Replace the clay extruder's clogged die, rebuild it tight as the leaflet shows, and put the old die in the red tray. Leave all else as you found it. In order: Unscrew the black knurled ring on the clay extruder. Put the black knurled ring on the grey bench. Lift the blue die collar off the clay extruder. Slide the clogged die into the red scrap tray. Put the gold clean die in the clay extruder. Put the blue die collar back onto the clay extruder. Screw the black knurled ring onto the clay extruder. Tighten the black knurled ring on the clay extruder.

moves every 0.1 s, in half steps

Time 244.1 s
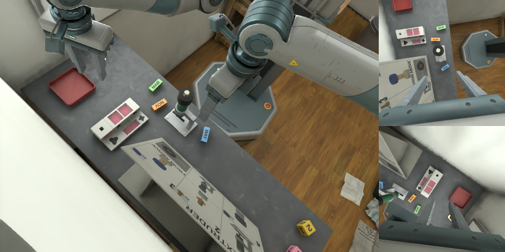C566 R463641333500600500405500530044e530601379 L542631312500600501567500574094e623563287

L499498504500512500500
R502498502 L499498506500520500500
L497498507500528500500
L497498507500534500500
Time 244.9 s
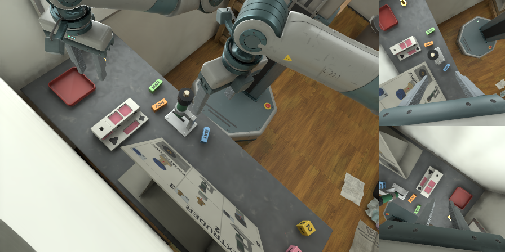C566 R462641333500600499405500530044e530601379 L540631313500600500588500547088e621561288

L488500514500546500500
L488500514500548502497
L486500514500548502500
L486500514500548500500
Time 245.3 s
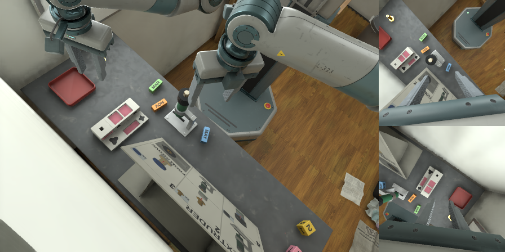C566 R462641333500600499405500530044e530601379 L538631315500600500598500521085e619560289

L486500516500546500500
L486502516500546500497
L486502516500546500500
L486500516500548500500
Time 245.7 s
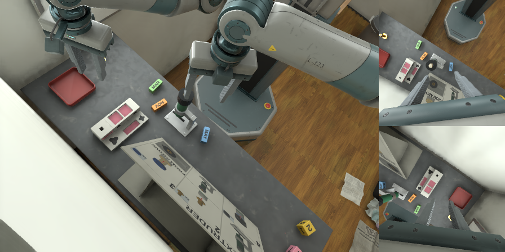C566 R462641333500600499405500530044e530601379 L535632318501600501600499494082e615560291

L486500516500548502500
L486500516500548502497
L486500516500546502500
L484500517500546500500
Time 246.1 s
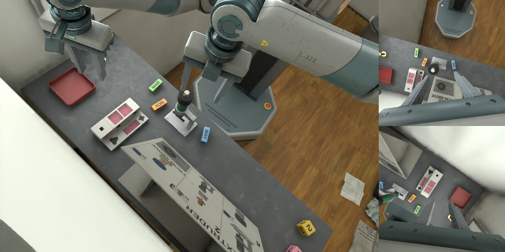C566 R462641333500600499405500530044e530601379 L532632320500600501594500466079e613560293

L484502517498546500500
L484502517498548500497
L486504516500548500500e480496515
L488504516500548500500e484492513
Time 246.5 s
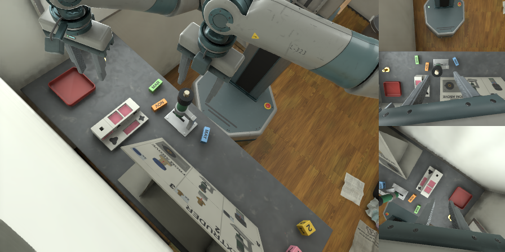C566 R462641333500600499405500530044e530601379 L529633322501600500583499445076e609559296

L490508514500546500500
L490510512500546502497
L492512511500546502500
L493514509500548500500
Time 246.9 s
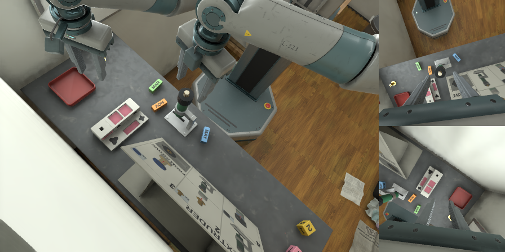C566 R462641333500600499405500530044e530601379 L527635325500600500562500422073e607558298

L495514507500548500500
L497514505500546500497
L499512504500546500500
L500512502500546500500
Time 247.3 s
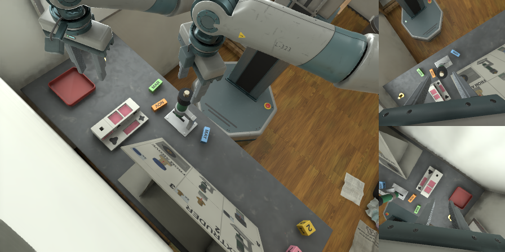C566 R462641333500600499405500530044e530601379 L525638326501600500539500408070e606559299

L502510502500544500500
L502508502500542502500
L504506501500536502500
L504506499500528500496
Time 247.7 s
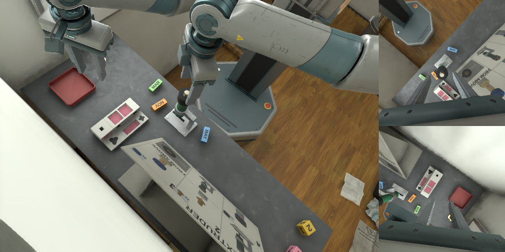C566 R462641333500600499405500530044e530601379 L525639326500600500515500401070e606560299

L504504499500520500500
L504502501500512500500
hold
hold
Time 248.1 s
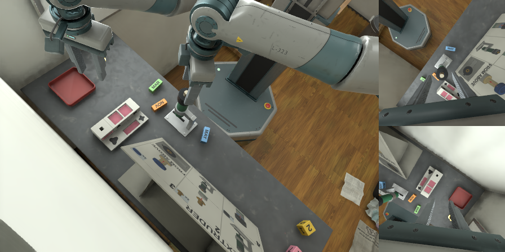C566 R462641333500600499405500530044e530601379 L525640326501600500505500400066e606560299

hold
L502496500
hold
L502498500500502500500
L502502502
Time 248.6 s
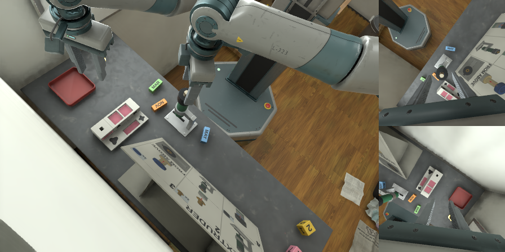C566 R462641333500600499405500530044e530601379 L525640326501600500505500400066e606560299

L502510502500504500497
L502518502500506500500
L504524501500508500500
L504528501500508500500
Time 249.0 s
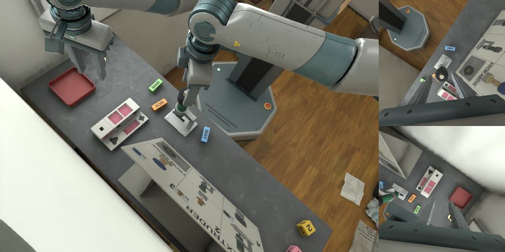C566 R462641333500600499405500530044e530601379 L525643326501600500501500400063e605562300

L502530500500508502496
L502532500500508502500
L502530498e495512507
L504528499500506500500e493514509
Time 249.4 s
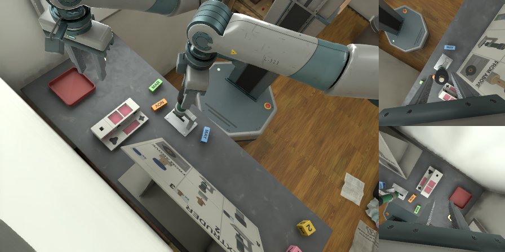C566 R462641333500600499405500530044e530601379 L525649326500600500497500400059e606565300

L502522500500506500497e493512509
L502516502500506500500e497508507
Le499506504
hold
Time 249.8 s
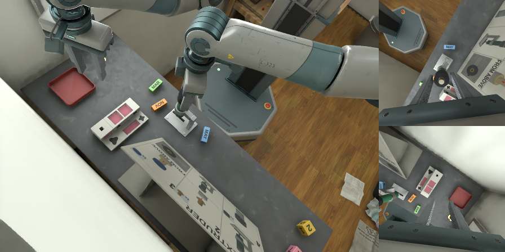C566 R462641333500600499405500530044e530601379 L525652326501600500494500400056e605566301

L502500502498502500500
hold
L502498502500502500474
hold
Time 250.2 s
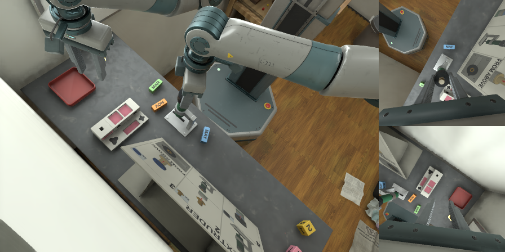C566 R462641333500600499405500530044e530601379 L525652326501600499493500400043e605566302

hold
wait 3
L504496499500496500500
L504496499500494500500
L504496499500486500500
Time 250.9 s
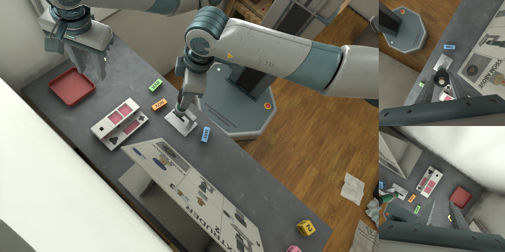C566 R462641333500600499405500530044e529601379 L525652326501600499495499400043e605566301

L504496499500480500500
L504496499500470500500
L504496497500464500500
L504496499500458500500
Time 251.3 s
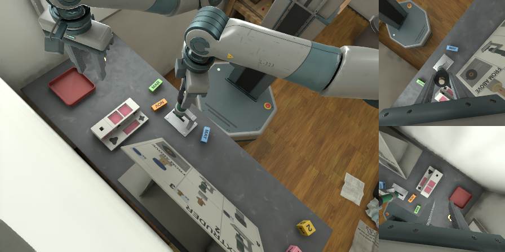C566 R462641333500600499405500530044e529601379 L525652326501600500512499401043e605567302

L504496499500454500500
L504496499500452502500
L504496499500450502500
L504496499500450502500
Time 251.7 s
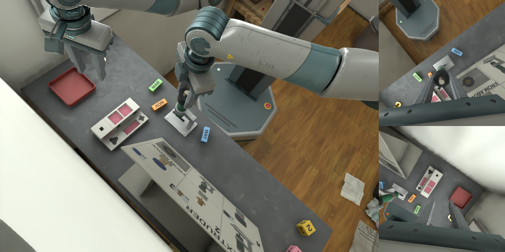C566 R462641333500600499405500530044e529601379 L525652326501600500539500408043e606568302

L504496499500450500500
L504496499500452500500
L504496499500452500500
L504496499500452500500e498500502
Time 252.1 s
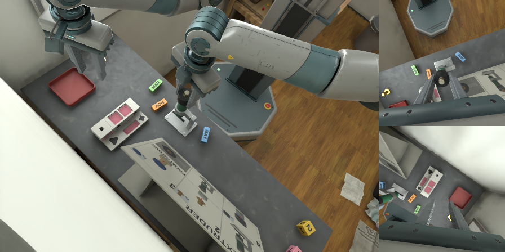C566 R462641333500600499405500530044e530601379 L525652325501600500563500423043e606569302

L504496499500450500500
L504496499500450500500
L504496499500450500500
L504496499500452500500
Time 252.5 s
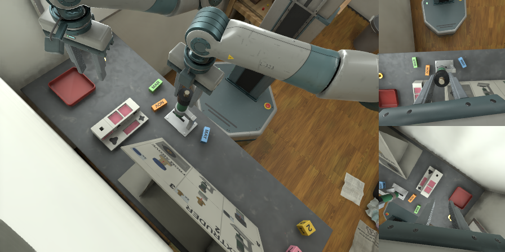C566 R462641333500600499405500530044e530601379 L525652325501600500581500441043e606570302

L502496500500452500500
L502496500500450500500
L502496500500450500500
L502496500500450500500
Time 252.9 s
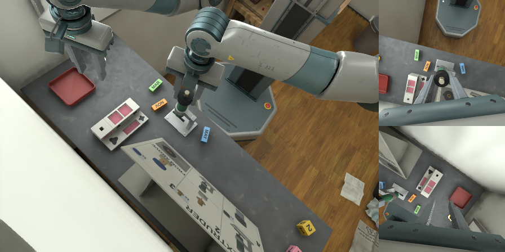C566 R462641333500600499405500530044e530601379 L526652325501600501595500470043e607571302

L502496500500452500500
L502496500500452500500
L502496500498450500500
L502496500498450500500
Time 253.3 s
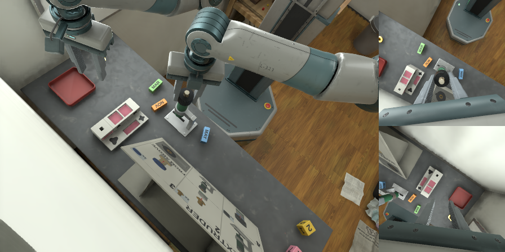C566 R462641333500600499405500530044e530601379 L526652325500600501600500498043e607573303

L502496500498450500500
L502496502500452500500e497502505
L500496502500452500500
L500496502500452500500
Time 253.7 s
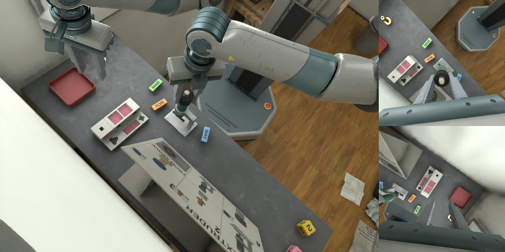C566 R462641333500600499405500530044e529601379 L526652325500600501596500526043e607574303

L500496500500450500500
L500496500500450500500
L500496500500450500500
L500496500500454500500
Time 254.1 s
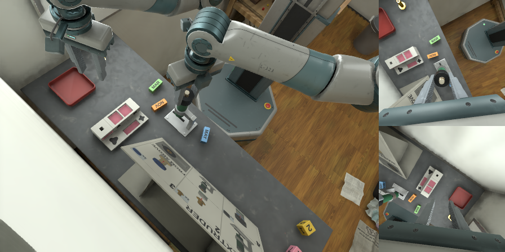C566 R462641333500600499405500530044e530601379 L526652325500600501585500553043e608576303

L500496500500458500500
L500496500500464500500
L500494500500470500500
L500494500500478500500
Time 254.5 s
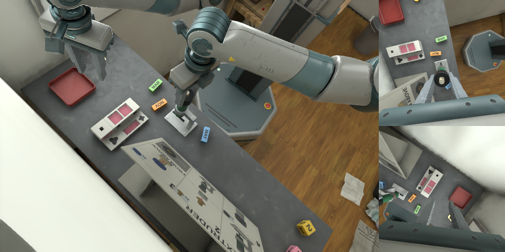C566 R462641333500600499405500530044e530601379 L526652326500600501572500569043e608577304

L500496500500486500500
hold
hold
hold
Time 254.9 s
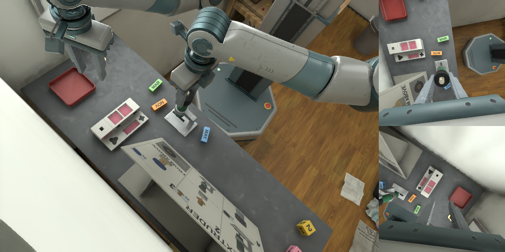C566 R462641333500600499405500530044e529601379 L526652326500600501569500573043e608577304

L500496500500494500500
L500496500500486500500
L500496500500468500500
L500496500500452500500
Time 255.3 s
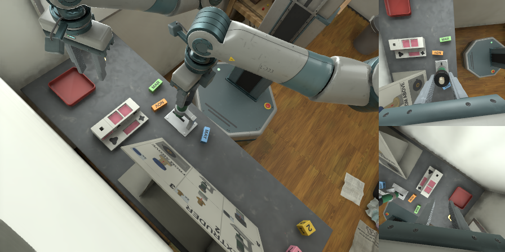C566 R462641333500600499405500530044e529601379 L526652326500600501563500578043e608578304

L500496500500432500500e495508507
L500496500500416500500
L500496500500404500500
L500496500500398500500
